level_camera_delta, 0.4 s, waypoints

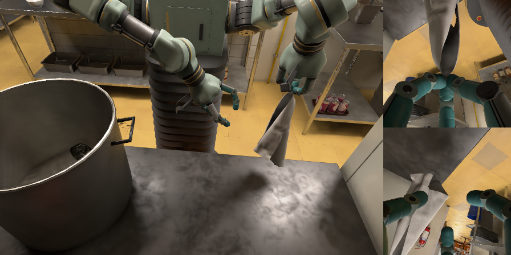R 116 470 543, 62 78 -5, 8 0 100, 55, tips 0 -35 147, 31 18 147, -31 18 146. L 276 349 518, 21 92 34, -98 18 13, 0, tips 0 6 146, 6 -4 146, -3 -3 147. Camera 693, 2 70 72, 100 -3 0

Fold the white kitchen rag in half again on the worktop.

R517502500499500488501t500500500i500500500m500500500 L501501500499533501545t500471479i467520467m535521463
